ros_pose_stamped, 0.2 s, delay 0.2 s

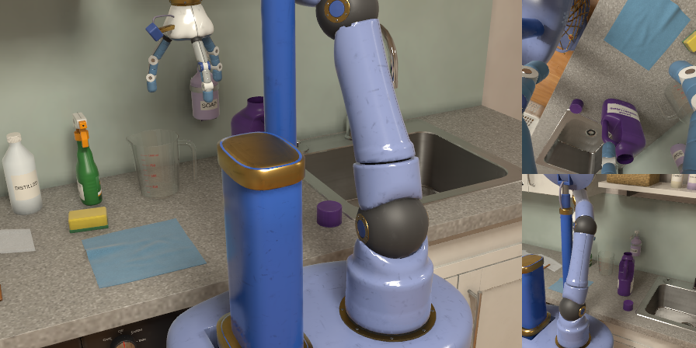R -133 382 371, 0 0 -100, -5 100 0, 135, tips 0 -76 147, 65 38 147, -65 38 147. Camera -484 -774 719, 35 84 -41, 92 -40 -3
pose: {position: {x: -0.1332, y: 0.3822, z: 0.3711}, orientation: {x: -0.025, y: 1.000, z: -0.001, w: 0.000}}
gripper: {position: 0.1351}
thumb: {thumb_x: 0.0000, thumb_y: -0.0756, thumb_z: 0.1470}
index: {index_x: 0.0655, index_y: 0.0376, index_z: 0.1472}
middle: {middle_x: -0.0654, middle_y: 0.0376, middle_z: 0.1472}

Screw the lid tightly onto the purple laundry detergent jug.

pose: {position: {x: -0.0600, y: 0.3841, z: 0.3238}, orientation: {x: -0.149, y: 0.989, z: -0.001, w: -0.001}}
gripper: {position: 0.1257}
thumb: {thumb_x: 0.0000, thumb_y: -0.0714, thumb_z: 0.1463}
index: {index_x: 0.0598, index_y: 0.0351, index_z: 0.1465}
middle: {middle_x: -0.0598, middle_y: 0.0351, middle_z: 0.1465}
